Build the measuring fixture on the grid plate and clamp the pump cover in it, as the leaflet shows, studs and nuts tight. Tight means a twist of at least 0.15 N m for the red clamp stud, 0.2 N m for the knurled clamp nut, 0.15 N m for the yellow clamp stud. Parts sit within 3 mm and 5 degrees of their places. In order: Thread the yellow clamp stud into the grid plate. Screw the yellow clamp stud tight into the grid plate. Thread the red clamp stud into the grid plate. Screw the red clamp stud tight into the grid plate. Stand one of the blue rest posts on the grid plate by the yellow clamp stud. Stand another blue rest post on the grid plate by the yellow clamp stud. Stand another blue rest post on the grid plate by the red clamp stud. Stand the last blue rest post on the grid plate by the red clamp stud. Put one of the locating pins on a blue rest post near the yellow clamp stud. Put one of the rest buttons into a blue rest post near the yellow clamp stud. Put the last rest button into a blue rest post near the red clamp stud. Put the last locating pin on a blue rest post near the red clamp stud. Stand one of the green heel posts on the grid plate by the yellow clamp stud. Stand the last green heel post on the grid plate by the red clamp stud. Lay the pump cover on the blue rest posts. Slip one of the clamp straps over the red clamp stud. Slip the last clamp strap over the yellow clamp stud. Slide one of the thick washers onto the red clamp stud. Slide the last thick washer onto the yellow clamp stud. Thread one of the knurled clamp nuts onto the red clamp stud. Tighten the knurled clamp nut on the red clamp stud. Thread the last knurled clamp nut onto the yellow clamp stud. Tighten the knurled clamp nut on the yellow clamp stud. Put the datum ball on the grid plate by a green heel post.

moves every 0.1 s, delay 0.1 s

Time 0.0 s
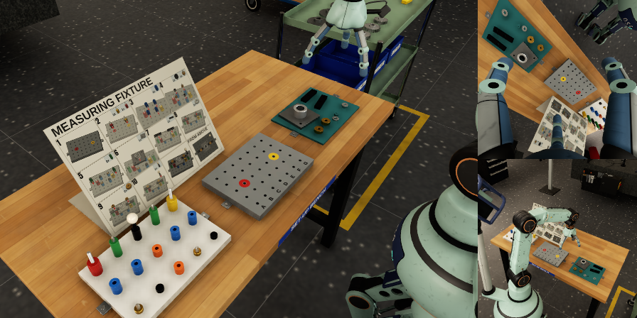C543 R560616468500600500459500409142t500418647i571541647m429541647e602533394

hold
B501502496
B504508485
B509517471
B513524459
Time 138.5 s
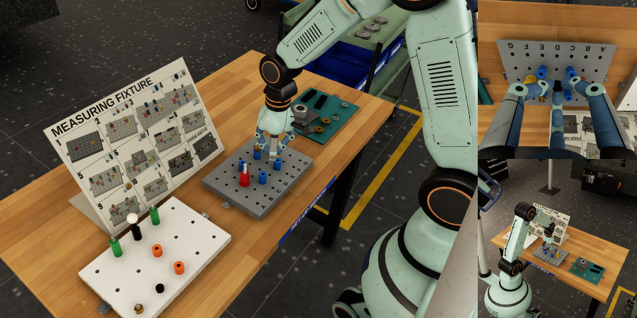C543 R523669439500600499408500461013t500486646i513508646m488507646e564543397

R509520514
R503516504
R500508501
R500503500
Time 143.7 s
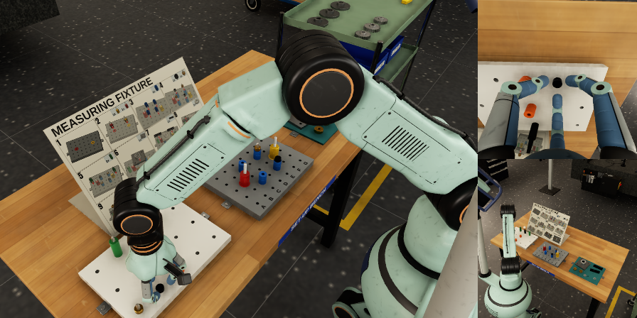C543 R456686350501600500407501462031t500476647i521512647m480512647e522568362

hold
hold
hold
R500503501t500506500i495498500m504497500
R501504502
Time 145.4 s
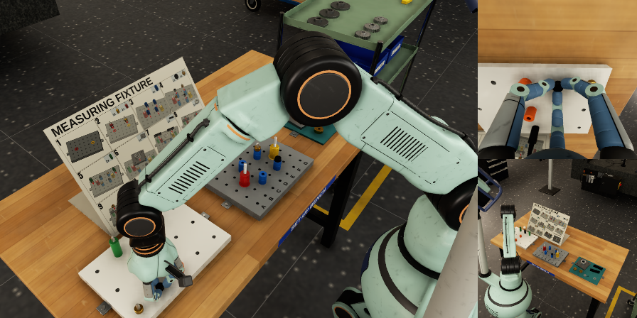C543 R456686351500600500407500463013t500487646i513508646m487507646e522568362

R504474508
R508470517
R515474531500501500500
R521483542500503500500
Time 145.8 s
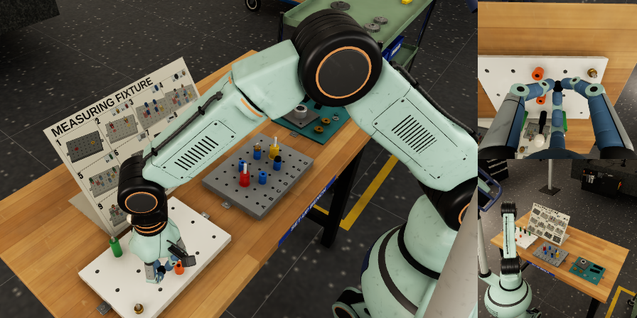C543 R460673359500600500407500463013t500487646i513508646m487507646e529559367

R523490548500505500500
R523494549500506499500
R523496549500507499500
R524496549500508499500
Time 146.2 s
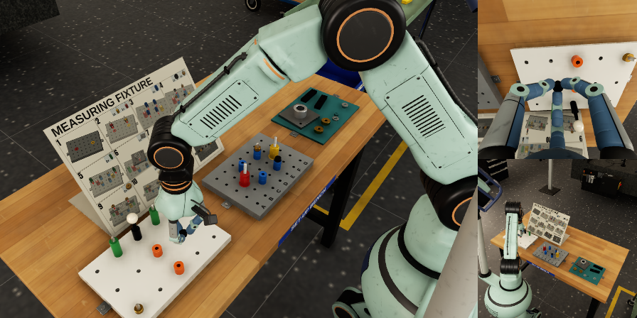C543 R470670379500600499404499472013t500487646i513507646m487507646e538553376

R525496550500508500500
R524495550501508500500
R524495548501508499500
R523496548501508499500
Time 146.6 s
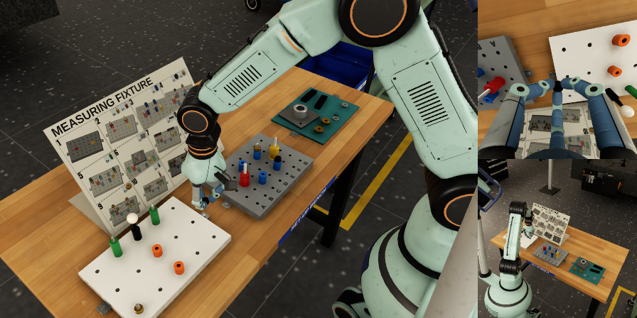C543 R480668398499600499402499482013t500487646i513507646m487507646e543549383

R523496548501507499500
R523496550500507500500
R523496550500506500500
R523498549501505499500
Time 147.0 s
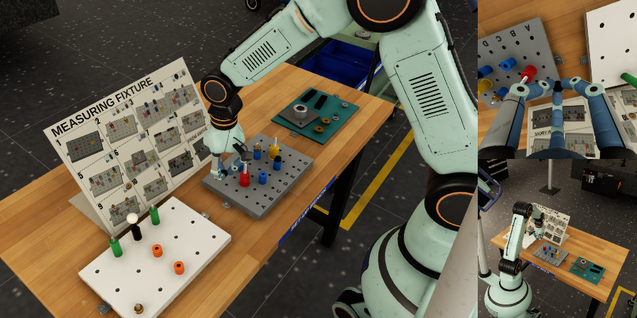C543 R490667420499600499400499493013t500487646i513507646m487507646e549548390

R523504548501504499500
R521512543
R514519529
R506522514i488495494
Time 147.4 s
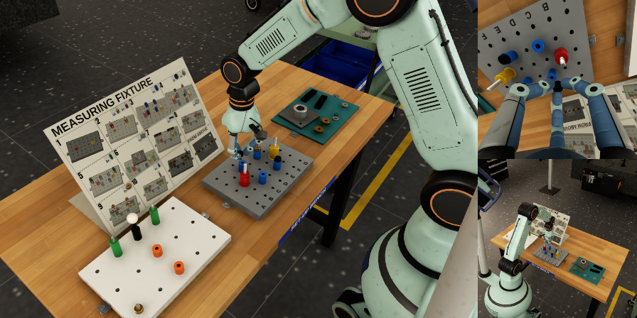C543 R500670439500600499400500498013t500487646i513507646m487507646e552549399

R502517505501500500500
R501509501
hold
hold
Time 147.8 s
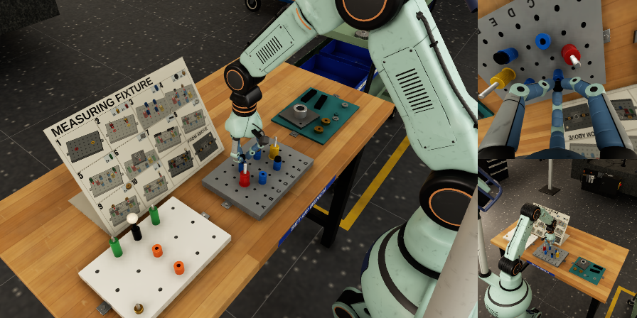C543 R501676441500600500400500497013t500487646i513508646m487507646e550552402

R499500500
hold
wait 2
R500500499
hold
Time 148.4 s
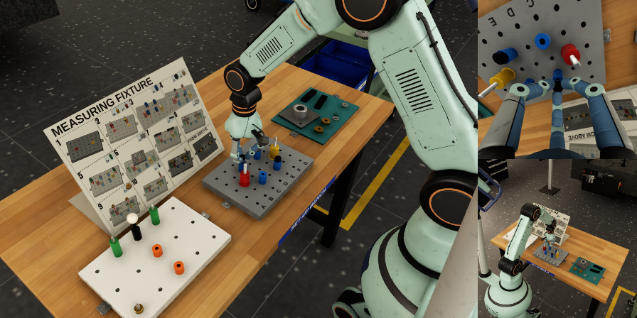C543 R501676441500600500400500498013t500487646i513508646m487507646e550552402

R501501499
R501503499
R500505499
R500505499
R500505499
